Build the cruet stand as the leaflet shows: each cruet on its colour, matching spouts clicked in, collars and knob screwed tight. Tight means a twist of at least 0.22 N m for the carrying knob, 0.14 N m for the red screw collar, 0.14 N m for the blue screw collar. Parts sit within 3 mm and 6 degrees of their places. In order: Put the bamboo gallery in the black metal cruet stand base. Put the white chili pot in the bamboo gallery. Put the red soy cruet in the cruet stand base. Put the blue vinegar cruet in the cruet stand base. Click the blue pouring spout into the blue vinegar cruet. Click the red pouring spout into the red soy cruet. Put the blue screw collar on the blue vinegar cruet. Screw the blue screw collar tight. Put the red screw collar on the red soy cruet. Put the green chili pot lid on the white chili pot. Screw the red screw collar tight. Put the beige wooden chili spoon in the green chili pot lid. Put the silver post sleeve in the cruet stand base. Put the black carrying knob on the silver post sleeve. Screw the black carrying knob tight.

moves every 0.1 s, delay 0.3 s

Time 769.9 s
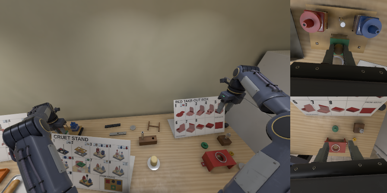C537 R615609360500600499597500525048e594555285 L352666359500600500599500512022e400582303

L501498499
hold
L501499499
hold
hold
L501502499
L501504499
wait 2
L500500499500500500515
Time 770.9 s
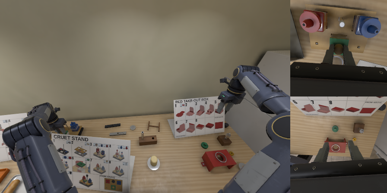C537 R615609360500600499597500525048e594555285 L353667360500600500599500512022e401581303

hold
hold
hold
L500498498
L501489498
L501476499501500500500
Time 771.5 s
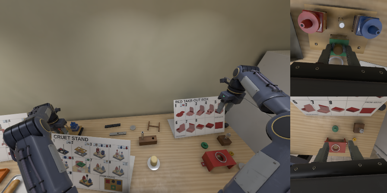C537 R615609360500600499597500525048e594555285 L353667360500600500599500512037e400582303

L502461499
L505452498502501500500
L512449499503500500500
L520451500503500500495
L530458499502500500500
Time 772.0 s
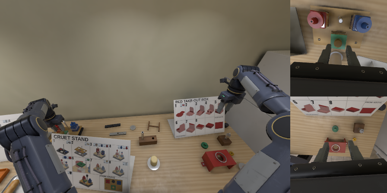C537 R615609360500600499597500525048e594555285 L353655359500600501599500512037e402578301

L539465498502500500500
L547475497502500500505
L550485496502500500500
L553492497502500500500
L553496497502500500500
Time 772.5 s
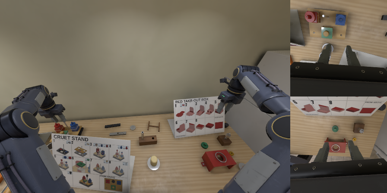C537 R615609360500600499597500525048e594555285 L368633359499600506599500512035e410562292

L555498497502500500500
L554499496502500500500
L555499496502500499500
L554499497502500499500
L554499497
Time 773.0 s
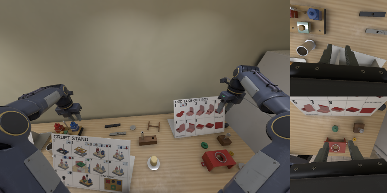C537 R615609360500600499597500525048e594555285 L397630359499599510599500512032e420550282

L554500497502500500500
L553500497
L554500497502501500500
L554500497502501500500
L554500497502500500500
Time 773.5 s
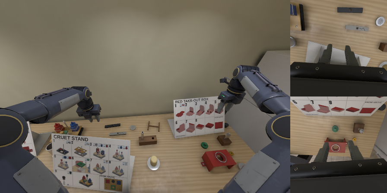C537 R615609360500600499597500525048e594555285 L429630358498599514599500512032e428544276

L554500497502500499500
L554499497502500499500
L552499497502500500500
L553499497502500500500
L554498497502500500500
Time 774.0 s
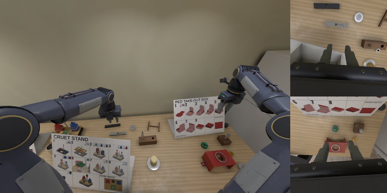C537 R614609360500600499597500525048e594555285 L456630357498598518599499512032e434543277

L552500497502500500500
L550508497502500499500
L546519497503500499500
L531532498503500500500
L516542498502500500500
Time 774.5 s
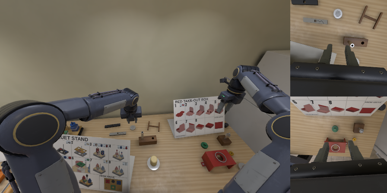C537 R614609360500600499597500525048e594555285 L485630356498598521599500512032e445543282

L506539498
L501529499
L498514499
hold
hold
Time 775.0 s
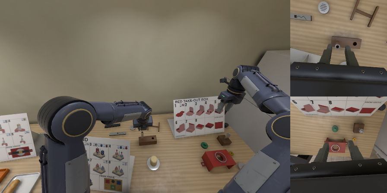C537 R614609360500600499597500525048e594555285 L497650356498597524599499512032e459548292

L499500499
L499501499
L499508499
L498517499501501500500
L498524500
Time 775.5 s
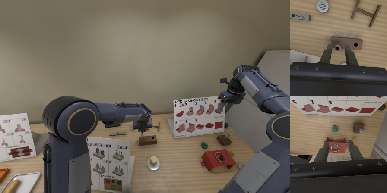C537 R614609360500600499597500525048e594555285 L497651356498597524599499512032e459548292

L498526501
L497522500
L498516499
hold
L499501499
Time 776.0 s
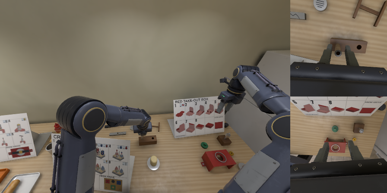C537 R614609360500600499597500525048e594555285 L497663356498597525599499511032e463552297

L499499499
L499499499500500500468
hold
hold
hold
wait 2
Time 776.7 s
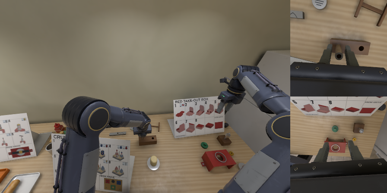C537 R614609360500600499597500525048e594555285 L497665356498597525599499511032e464553298

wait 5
L499500499
L498500499
hold
hold
hold
L498489499
L498477499
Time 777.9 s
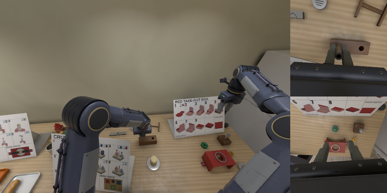C537 R614609360500600499597500525048e594555285 L496665356498597525599499511015e464553298

L498466499
L498460499
L500462499
L500469499
L499483499
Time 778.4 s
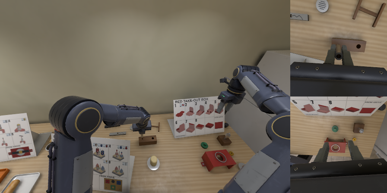C537 R614609360500600499597500525048e594555285 L496652356498597525599499511015e459548292

hold
hold
hold
L497487499
L491476500
L473477503499500501500
